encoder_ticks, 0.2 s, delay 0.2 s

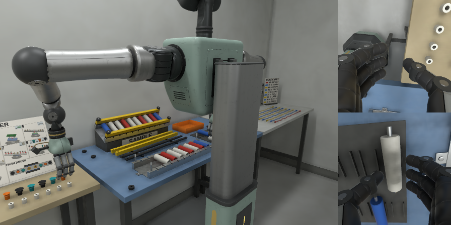R joints 95 87 -131 106 -56 -12 19, 335 -526 65, 0 -5 -100, 5 100 -5, 33, tips 0 -26 145, 23 25 146, 0 24 146, -23 25 147. L joints 102 82 -125 110 -70 -5 -63, 366 471 130, -6 -1 -100, 100 0 -6, 24, tips 0 22 145, 23 -20 147, 0 -20 147, -23 -20 147. Torso joints 891. Base. Camera -538 745 579, 70 -67 -23, -69 -73 0
3133,3037,555,3249,1413,1915,2262,33,0,-26,145,23,25,146,0,24,146,-23,25,147,3204,2981,623,3301,1252,1995,1327,24,0,22,145,23,-20,147,0,-20,147,-23,-20,147,891,0,0,2048

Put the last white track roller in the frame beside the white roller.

3011,3000,609,3206,1482,1919,2255,33,0,-26,145,23,25,146,0,24,147,-23,24,147,3203,2981,623,3301,1254,1994,1327,25,0,22,145,23,-20,147,0,-20,147,-23,-20,147,892,0,0,2048
